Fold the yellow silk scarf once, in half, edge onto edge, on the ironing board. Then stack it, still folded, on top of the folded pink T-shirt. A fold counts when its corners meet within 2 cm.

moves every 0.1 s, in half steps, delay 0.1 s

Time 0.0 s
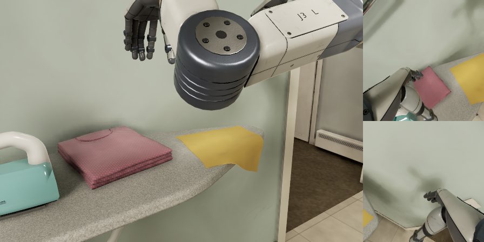C519 R567516484500600500450500587096t515488623i521606624m504606625r487607622l472604602e644490465 L490517396501600500550500413096t515512623i521394624m504394625r487393622l472396602e510512325

hold
R500504500 L500504500
R500518500e500518500 L500518500e500518500
R500534500e500534500 L500534500e500534500
R500546500e500544500 L500546500e500546500
R500554500e502548501 L500554500e502554501
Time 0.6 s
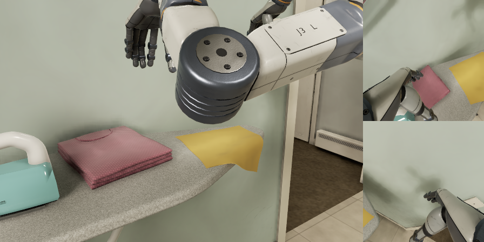C519 R567520484500600500450500587096t515488623i521606624m504606625r487607622l472604602e644494465 L490521396501600500550500413096t515512623i521394624m504394625r487393622l472396602e510516325

R500552500e502548501 L500550500e502552501
R500540500e500542500 L500540500e500542500
R500536500e500540500 L500538500e500538500
R500536500e500538500 L500538500e500536500
R500536500e500534500 L500536500e500534500
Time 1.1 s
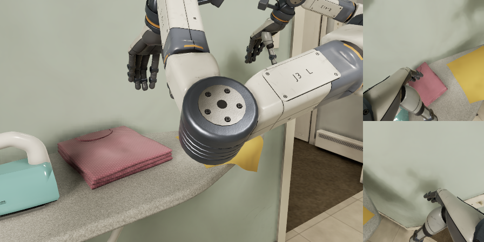C519 R567534484500600500450500587096t515488623i521606624m504606625r487607622l472604602e644506465 L490535396501600500550500413096t515512623i521394624m504394625r487393622l472396602e511529325

R500528500e498532499 L500528500e498528499
R500514500e498520499 L500514500e497514497
hold
hold
hold
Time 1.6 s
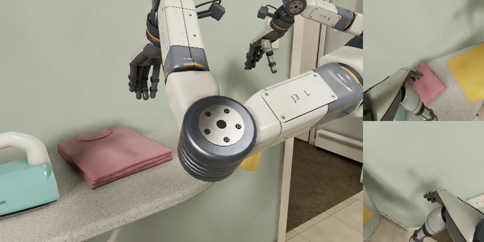C519 R567539484500600500450500587096t515488623i521606624m504606625r487607622l472604602e644513465 L490540396501600500550500413096t515512623i521394624m504394625r487393622l472396602e510535325

hold
R500506487t500504501i500496501m500495500r500495500l500497502 L513510531500504500500t500496501i500504501m500505500r500505500l500503502
R499512473t500507502m500498500 L525520564500510500500t500493502m500502500
R498514470t500504501i500493501m500495500r500495500l500497502 L526522570502510501500t500496501i500507501m500505500r500505500l500503502
R497510475500498500500t500506500i500494500m500495500r500495500l500496502 L521520556502508501500t500494500i500506500m500505500r500505500l500504502e512364482
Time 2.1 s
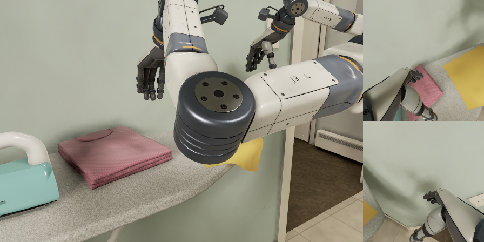C519 R567540481500600500450500587095t515493624i521602625m504603625r488602622l472602604e644513465 L494543405501600499545499411095t515507624i521398625m504397625r488398622l472398604e510527324

R498508477t500504500r500495500 L519518549502508501500r500505500e516372503
R496510479t500501500i500501500m500499500l500497501 L520518552503508500500t500499500i500499500m500501500l500503501e513400526
R495512478t500508501i500495501m500497500r500494500l501495502 L522520559503510500500t500491501i500505501m500503500r500507500l501506503e507422542
R492516465t500504500i500495500m500495500l500498501 L527530574503514500500t500495500i500505500m500505500r500505500l500502501e500432567
R491522457502498501500t500510500i500489500m500488500r500488500l500490503 L536542586503518500500t500489500i500511500m500512500r500512500l500510503
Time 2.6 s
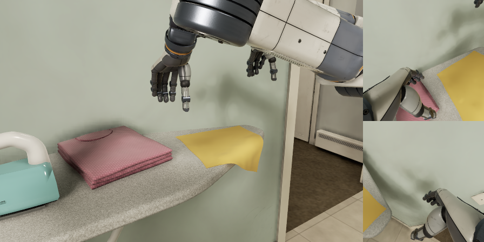C519 R566543474500600500449500586082t515500625i521595626m504598625r488594622l472596606e643514465 L499548418500600500538500408081t515500625i521405626m504402625r488406622l472405607e513497327

R488528454t500508499i500491499m500488500r500495500 L537552584503522500500t500492499i500509499m500512500r500505500
R487530453500498500500t500509500i500489500m500488500r500489500l500489502 L532554572503524500500t500496500i500501500m500501500r500503500l500504502
R485530455500498500500t500510500i500490500m500489500r500495500l500493501 L522554552503522500500t500501500i500501500m500501500r500501500l500503500
R483532458500498500500t500503500i500495500m500495500r500495500l500494500 L513556531504518501500t500496500i500505500m500506500r500505500l501506500
R482532462t500502500i500496500m500495500r500495500l500496500 L506558515504512501500t500491500i500511500m500512500r500506500l501505500
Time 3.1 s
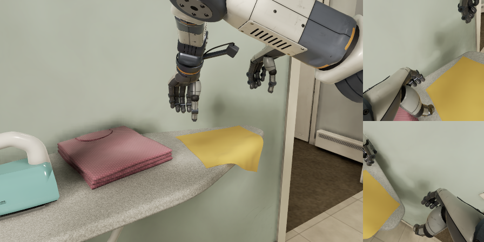C519 R562550462499600501448499585052t515513625i521579626m504580625r488582622l472583609e639517464 L506562436500600500520500402066t515493625i521413626m504411625r488413622l472414609e511489348

R479532465t500502500 L501560506t500495500i500502500m500501500r500504500l500501500
R478536467t500503500 L499562502t500486498i500506499m500503499r500506500l500503500
R480532474t500504500i500497500 L500554500500500500500t500497500i500503500m500504500l500504500
R489520486t500509498i500495499m500497499 L500532500t500492499i500507500m500506500
R497504495t500501500i500501500m499500500 L500510500t500503500i500501500m500501500l500501500
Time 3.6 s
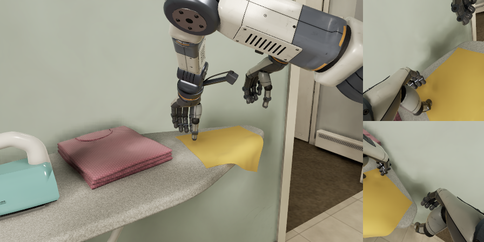C519 R557559454499600501448499585045t515516625i521575626m504577625r488578622l472580609e631520463 L507577437500600501517501401043t515480624i521423625m504421625r488422622l473420609e509493355

Rm500501500 Lt500503500m500501500
Li500498500
L500502500
L500510500
L500514500500502500500
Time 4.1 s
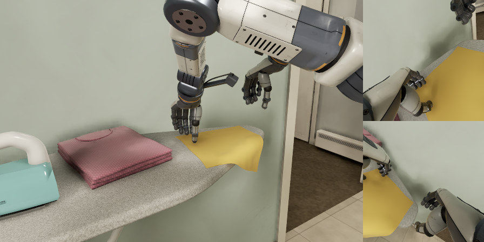C519 R557559453499600501448499585045t515517625i521577626m504577625r488578622l472580609e630521463 L507577437500600501517501401045t515483624i521423625m504423625r488423622l473420609e509494356

L500512500
L501510498
L498508499
hold
Lt500499501
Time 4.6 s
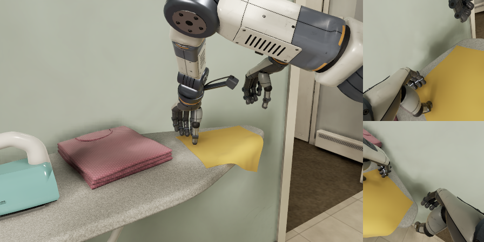C519 R557559453499600501448499585045t515517625i521577626m504577625r488578622l472580609e630521463 L507579437500600501516501401045t515484624i521423625m504423625r488423622l473420609e508494357

Lt500499501
hold
L498508499
L496508499
L490506502t501499500
L482506506
L474506513t499498500
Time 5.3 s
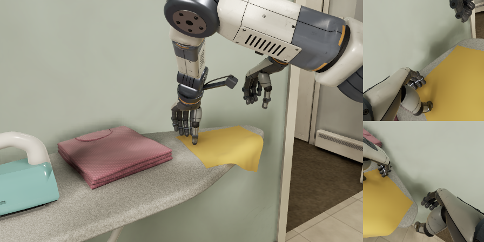C519 R557559453499600501448499585045t515517625i521577626m504577625r488578622l472580609e630521463 L507579437500600501516501401046t516484625i521423625m504423625r488423622l473420609e509494357

L469504516t497496500
L463504517
L465504515t496496499
L470506514t497496499
L476504511t497497499
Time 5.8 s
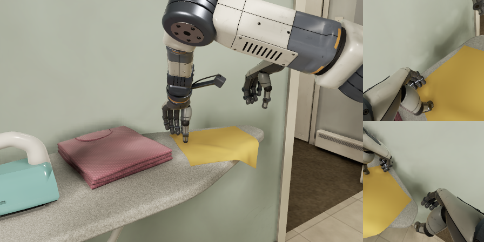C519 R557559453499600501448499585045t515517625i521577626m504577625r488578622l472580609e630521463 L499579441500600501516501401045t516484625i521423625m504423625r488423622l473420609e507498359

L485504506
Lt497498500
hold
hold
hold
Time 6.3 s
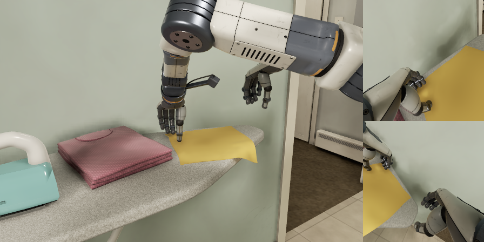C519 R557559453499600501448499585045t515517625i521577626m504577625r488578622l472580609e630521463 L496579443500600501516501401044t515482624i521423625m504423625r488423622l473420609e507500360

hold
R474520479500506500500 L499482494t498499500
R449536455501512498500e429500473 L499462489
R445542450501510498500e427496469 L500466482500502500500t501501500
R456540459502506501500e446510471 L502484476500504500500t502502500
R464540465 L503498471500506500500
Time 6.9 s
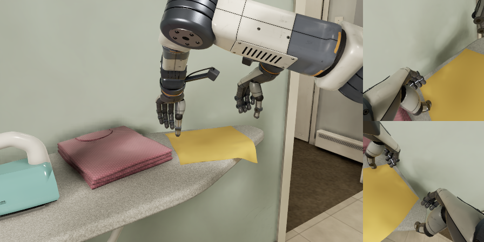C519 R550564447500600501452499588045t515517625i521577626m504577625r488578622l472580609e619521458 L496574441500600501516501401043t513481624i521423625m504423625r488423622l473420609e507499356

R468538466500502500500 L502506463497506500500
R476538473 L504516454497508500500
R482534480 L505520455498508499500
R490522490 L503516471
L500506490
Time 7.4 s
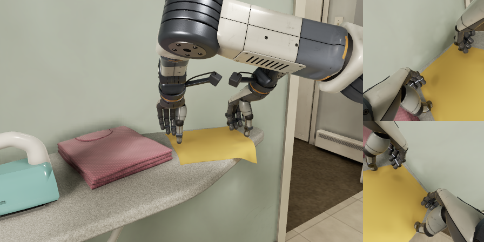C519 R541575438500600501455499589045t515517625i521577626m504577625r488578622l472580609e610526452 L497576430500600500509500400045t515483624i521423625m504423625r488423622l473420609e506502345

hold
hold
L501500498
R497508497497504500500 L504508493500506500500
R492516494497508500500 L504516488499510502500
R495520493 L502518491
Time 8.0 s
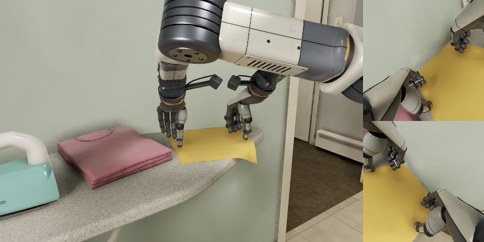C519 R540576438500600501455499589045t515517625i521577626m504577625r488578622l472580609e609527451 L497577429500600500508500400045t515483624i521423625m504423625r488423622l473420609e506503343

R498516499500502500500 L501514498
L500512500
R500512500
R500510500t502500500
R500508500t503500500m500499500 Lt501499500m500499500
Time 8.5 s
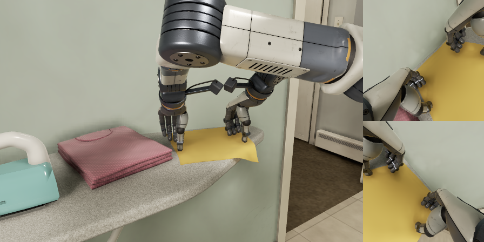C519 R539578437500600499458500591045t513517624i521577626m504577625r488578622l472580609e608527450 L498579427499600500505500400045t514484624i521424625m504424625r488423622l473420609e506504343

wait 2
R501508498t502503500i500498500r500494500l501494500 L500510497t501496500i500501500m500501500r500506500l500506500
R501508496498500499500t502510499i500494499m500498500 L499510494t501489499i500505500m500502500
R501508496t502516497i500491498m500496499 L501510493t502483497i500508499m500504499
R502506494t502517497i500491498m500495499r500498500l500498500 L501510493t502482497i500510499m500505500r500502500l500502500
R504506493t501513497i500493499m500494499r500498500l500497500 L502508491497500497500t501487497i500511498m500505499r500503500l500503500
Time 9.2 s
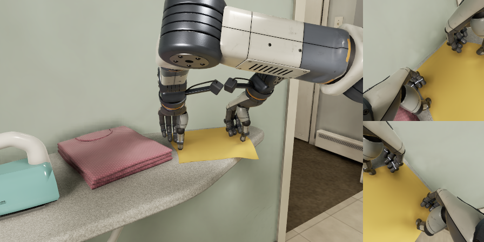C519 R540578437500600499458501591031t515528623i521570624m504577624r488572622l473574609e608528450 L498579427499600501504501400032t516472623i521425625m504426624r488428622l473426609e506505342

R504506493t501507499i500495500m500494500r500497500l500497500 L502508488t500492499i500510499m500505500r500504500l500504500
R502506494t500505499i500496500m500493500r500496500l500496500 L500508490t500495499i500509498m500505499r500505500l500505500
R500500500500500500500t499491504i500501502m500502502 L500500500500500500500t499509503i500497501m500502501r500502500l500502500
Rt499494503i500502501m500501501r500498500 Lt499506503i500499501m500499501r500503500l500503500
Rt500502500i500498500m500499500r500498500l500498500 Lt500499500i500502500m500500501
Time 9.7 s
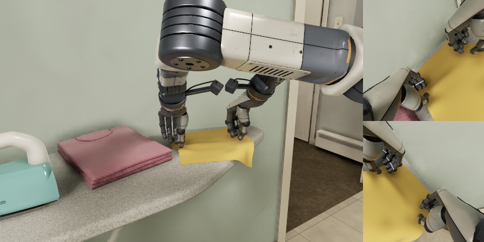C519 R540578436500600500458500591020t515533623i521565625m504572625r488567622l473569609e608527450 L498579426500600501504501400019t516466622i521432624m504433624r488433622l472431609e506505341

Rt501514496i500493498m500496499r500497500l500497500 Lt501487496i500508498m500503499r500502500l500502500
Lt501486496m500504499r500502500l500502500
Rt499489502i500504501m500498501r500501500l500501500 Lt499510502i500498501m500500501r500499500l500499500
Rt499487504i500505502m500499501r500499500l500499500 Lt499512504r499500500l500501500
Rt499493504i500501502m500497501r500495500l500495500 Lt499507504i500499502m500503501r500505500l500505500
